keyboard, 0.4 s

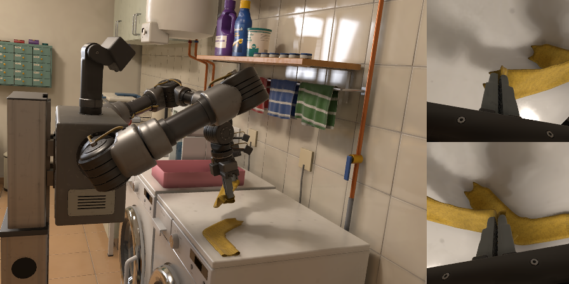R 85 403 1296, 25 96 10, 37 0 -93, 3. L 111 403 1494, 33 92 -21, -55 0 -83, 3. Base. Camera 1375, 2 18 98, 100 -8 0

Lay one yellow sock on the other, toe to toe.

R> a20 f1 s79 k1 j3 x3 L> a19 f1 s78 i1 j1 x3
